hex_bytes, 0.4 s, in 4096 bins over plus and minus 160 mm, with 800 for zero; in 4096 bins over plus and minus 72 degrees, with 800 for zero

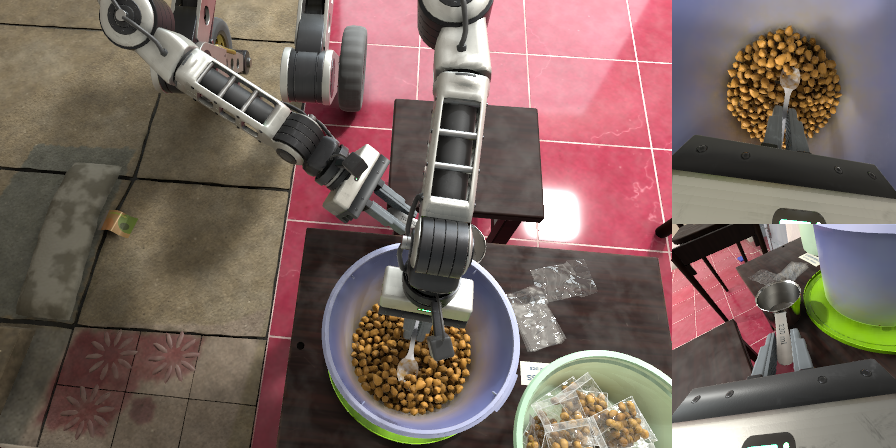R 91 768 362, 78 47 -42, -47 0 -88, 20. L 95 754 182, -4 98 -21, -98 0 19, 7. Camera 1176, -2 91 42, 100 2 0

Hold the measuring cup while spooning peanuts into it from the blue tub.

8008017FF800800800E808B57F88978048D0802FFF
